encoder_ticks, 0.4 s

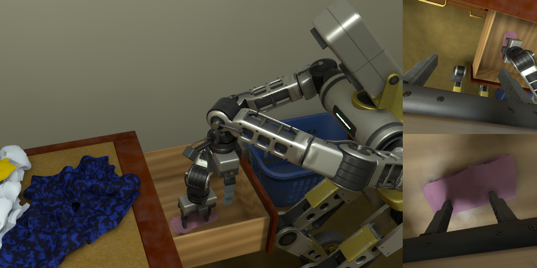R joints 64 17 -85 68 64 -82 -45, 504 -103 566, 1 -9 -100, -99 -12 0, 66. L joints 119 19 -105 65 117 -98 45, 518 115 940, 0 0 -100, 0 -100 0, 110. Torso joints 211. Camera 853 943 1802, -25 -74 -62, -95 31 3
2779,2246,1081,2818,2781,1118,1541,66,3406,2267,857,2793,3377,937,2555,110,211

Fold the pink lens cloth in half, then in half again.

2795,2257,1096,2819,2798,1108,1510,56,3406,2266,857,2792,3377,937,2555,110,211
